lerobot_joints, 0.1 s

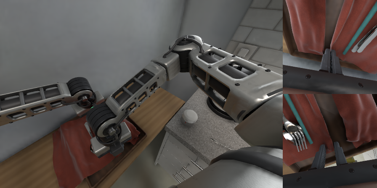R joints 89 11 -109 119 -101 73 -81, 272 4 22, 0 0 -100, 18 -98 0, 22. L joints 79 24 -96 98 -119 81 -81, 476 68 27, 30 6 -95, -35 93 -6, 2. Torso joints 484. Base. Head -22 45. Camera 115 -31 450, 66 -27 -71, -37 -93 0
{"right_j1.pos": 88.8, "right_j2.pos": 11.5, "right_j3.pos": -109.3, "right_j4.pos": 119.1, "right_j5.pos": -100.9, "right_j6.pos": 73.3, "right_j7.pos": -80.8, "right_grip.pos": 20, "left_j1.pos": 79.0, "left_j2.pos": 24.4, "left_j3.pos": -95.7, "left_j4.pos": 98.5, "left_j5.pos": -119.3, "left_j6.pos": 80.7, "left_j7.pos": -80.5, "left_grip.pos": 2, "t1.pos": 484.1, "forward.pos": 0.0, "left.pos": 0.0, "turn_left.pos": 0.0, "pan.pos": -22.0, "tilt.pos": 45.0}

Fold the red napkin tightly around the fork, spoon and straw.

{"right_j1.pos": 88.5, "right_j2.pos": 11.3, "right_j3.pos": -109.6, "right_j4.pos": 119.0, "right_j5.pos": -101.3, "right_j6.pos": 73.2, "right_j7.pos": -80.7, "right_grip.pos": 20, "left_j1.pos": 79.0, "left_j2.pos": 24.4, "left_j3.pos": -95.7, "left_j4.pos": 98.4, "left_j5.pos": -119.3, "left_j6.pos": 80.7, "left_j7.pos": -80.6, "left_grip.pos": 0, "t1.pos": 484.1, "forward.pos": 0.1, "left.pos": 0.0, "turn_left.pos": 0.0, "pan.pos": -22.0, "tilt.pos": 45.0}
